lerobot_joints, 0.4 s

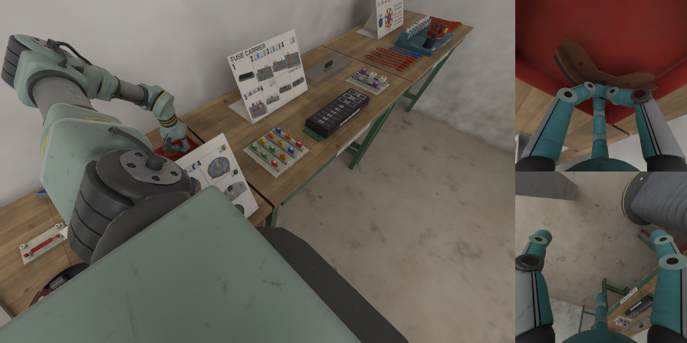R joints -10 123 25 108 -91 110 83, 362 -404 459, 0 0 -100, 0 100 0, 142, tips 0 -82 147, 71 41 147, -71 41 147. L joints 47 97 -94 85 -94 47 139, 228 684 50, 6 6 -100, -97 26 -4, 0, tips 0 7 142, 5 2 141, -8 -9 145. Torso joints 490. Base. Head 48 54. Camera 72 56 676, 39 44 -81, 74 -67 0
{"right_j1.pos": -10.1, "right_j2.pos": 122.8, "right_j3.pos": 24.8, "right_j4.pos": 108.3, "right_j5.pos": -91.3, "right_j6.pos": 110.3, "right_j7.pos": 83.1, "right_grip.pos": 100, "right_thumb_x.pos": 0.0, "right_thumb_y.pos": -81.8, "right_thumb_z.pos": 146.7, "right_index_x.pos": 70.7, "right_index_y.pos": 40.7, "right_index_z.pos": 146.7, "right_middle_x.pos": -70.7, "right_middle_y.pos": 40.7, "right_middle_z.pos": 146.7, "left_j1.pos": 47.3, "left_j2.pos": 96.5, "left_j3.pos": -94.1, "left_j4.pos": 84.8, "left_j5.pos": -93.9, "left_j6.pos": 46.5, "left_j7.pos": 138.7, "left_grip.pos": 0, "left_thumb_x.pos": 0.0, "left_thumb_y.pos": 6.6, "left_thumb_z.pos": 142.1, "left_index_x.pos": 4.7, "left_index_y.pos": 2.3, "left_index_z.pos": 141.1, "left_middle_x.pos": -8.2, "left_middle_y.pos": -8.9, "left_middle_z.pos": 144.7, "t1.pos": 490.0, "forward.pos": 0.0, "left.pos": 0.0, "turn_left.pos": 0.0, "pan.pos": 47.9, "tilt.pos": 54.0}

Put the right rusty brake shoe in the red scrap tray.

{"right_j1.pos": -10.2, "right_j2.pos": 122.8, "right_j3.pos": 24.8, "right_j4.pos": 108.3, "right_j5.pos": -91.3, "right_j6.pos": 110.3, "right_j7.pos": 83.1, "right_grip.pos": 100, "right_thumb_x.pos": 0.0, "right_thumb_y.pos": -81.8, "right_thumb_z.pos": 146.7, "right_index_x.pos": 70.7, "right_index_y.pos": 40.7, "right_index_z.pos": 146.8, "right_middle_x.pos": -70.7, "right_middle_y.pos": 40.7, "right_middle_z.pos": 146.8, "left_j1.pos": 47.1, "left_j2.pos": 96.3, "left_j3.pos": -94.3, "left_j4.pos": 84.6, "left_j5.pos": -93.7, "left_j6.pos": 46.1, "left_j7.pos": 138.9, "left_grip.pos": 19, "left_thumb_x.pos": 0.0, "left_thumb_y.pos": -13.3, "left_thumb_z.pos": 128.3, "left_index_x.pos": -21.4, "left_index_y.pos": 12.7, "left_index_z.pos": 117.4, "left_middle_x.pos": 22.2, "left_middle_y.pos": 13.0, "left_middle_z.pos": 115.1, "t1.pos": 490.1, "forward.pos": 0.2, "left.pos": 0.0, "turn_left.pos": 0.0, "pan.pos": 47.9, "tilt.pos": 54.0}
